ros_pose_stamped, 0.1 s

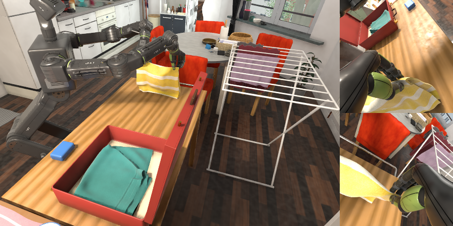R 668 -164 228, 0 0 -100, 70 72 0, 2, tips 14 39 124, 21 55 126, 3 57 125, -12 56 120, -28 52 109. L 491 -34 224, 0 0 -100, 45 89 0, 2, tips 15 -36 124, 23 -53 126, 4 -54 125, -12 -52 120, -27 -49 109. Base. Camera 271 -1241 724, 27 76 -59, 95 -31 3
right_pose: {position: {x: 0.6677, y: -0.1637, z: 0.2284}, orientation: {x: 0.376, y: 0.927, z: 0.000, w: 0.002}}
right_gripper: {position: 0.0022}
right_thumb: {thumb_x: 0.0138, thumb_y: 0.0385, thumb_z: 0.1237}
right_index: {index_x: 0.0209, index_y: 0.0549, index_z: 0.1258}
right_middle: {middle_x: 0.0034, middle_y: 0.0567, middle_z: 0.1250}
right_ring: {ring_x: -0.0120, ring_y: 0.0564, ring_z: 0.1203}
right_little: {little_x: -0.0279, little_y: 0.0518, little_z: 0.1093}
left_pose: {position: {x: 0.4908, y: -0.0339, z: 0.2237}, orientation: {x: -0.234, y: -0.972, z: -0.001, w: 0.002}}
left_gripper: {position: 0.0022}
left_thumb: {thumb_x: 0.0152, thumb_y: -0.0365, thumb_z: 0.1244}
left_index: {index_x: 0.0228, index_y: -0.0530, index_z: 0.1263}
left_middle: {middle_x: 0.0045, middle_y: -0.0543, middle_z: 0.1254}
left_ring: {ring_x: -0.0120, ring_y: -0.0515, ring_z: 0.1202}
left_little: {little_x: -0.0274, little_y: -0.0495, little_z: 0.1091}
base: {forward: 0.0000, left: 0.0000, turn_left: 0.000}

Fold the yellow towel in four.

right_pose: {position: {x: 0.6509, y: -0.1887, z: 0.2171}, orientation: {x: 0.376, y: 0.927, z: 0.001, w: 0.001}}
right_gripper: {position: 0.0004}
right_thumb: {thumb_x: 0.0171, thumb_y: 0.0589, thumb_z: 0.1155}
right_index: {index_x: 0.0199, index_y: 0.0408, index_z: 0.1199}
right_middle: {middle_x: 0.0042, middle_y: 0.0516, middle_z: 0.1229}
right_ring: {ring_x: -0.0120, ring_y: 0.0562, ring_z: 0.1202}
right_little: {little_x: -0.0274, little_y: 0.0523, little_z: 0.1093}
left_pose: {position: {x: 0.4723, y: -0.0578, z: 0.2127}, orientation: {x: -0.234, y: -0.972, z: 0.000, w: 0.001}}
left_gripper: {position: 0.0000}
left_thumb: {thumb_x: 0.0170, thumb_y: -0.0599, thumb_z: 0.1150}
left_index: {index_x: 0.0199, index_y: -0.0380, index_z: 0.1201}
left_middle: {middle_x: 0.0042, middle_y: -0.0480, middle_z: 0.1223}
left_ring: {ring_x: -0.0120, ring_y: -0.0513, ring_z: 0.1200}
left_little: {little_x: -0.0274, little_y: -0.0501, little_z: 0.1091}
base: {forward: -0.0001, left: -0.0001, turn_left: 0.000}
